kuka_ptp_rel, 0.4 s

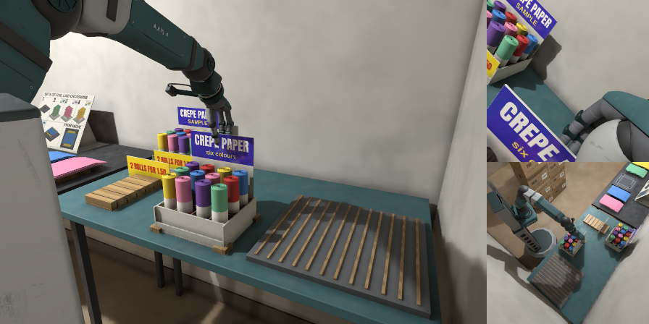R joints 68 30 79 30 -1, 327 -620 219, 2 -6 -100, 38 -92 6, 20, tips 15 29 125, 21 64 126, 4 64 125. Torso joints 558. Base. Camera -323 -84 432, 68 -66 -32, -69 -72 0

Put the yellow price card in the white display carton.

PTP_REL {A1 0.00, A2 -0.41, A3 -0.93, A4 1.32, A5 0.00}
GRIP(20.0)
